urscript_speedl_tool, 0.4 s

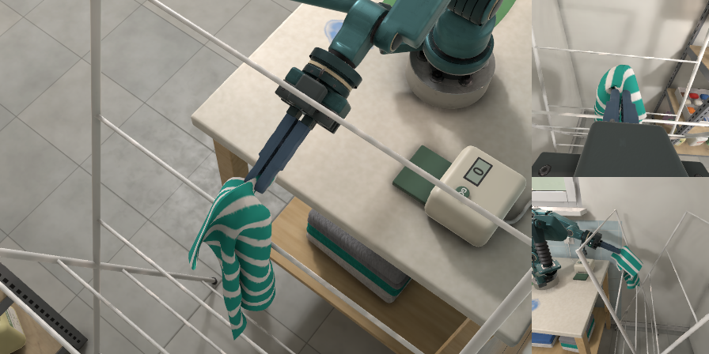R -30 722 363, -58 38 -72, -78 0 63, 3. Camera 993, -3 89 45, 100 3 0

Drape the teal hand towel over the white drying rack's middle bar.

speedl(in_tool([-0.141, 0.001, -0.026, 0.00, -0.23, -0.01]), a=5)
rq_move(255)
